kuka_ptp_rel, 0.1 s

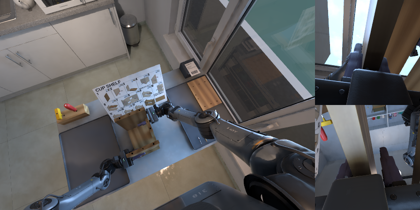R joints 33 7 -97 23 24 73 -125, 425 17 124, 0 100 0, -100 0 0, 42. L joints 29 33 -117 64 44 56 -129, 248 59 126, 0 -100 2, 100 0 0, 20. Torso joints 655. Base. Camera 209 -21 960, 30 -13 -94, -40 -92 0

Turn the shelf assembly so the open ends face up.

R: PTP_REL {A1 -0.01, A2 0.47, A3 0.07, A4 0.16, A5 0.13, A6 0.31, A7 0.11}
L: GRIP(0.0)
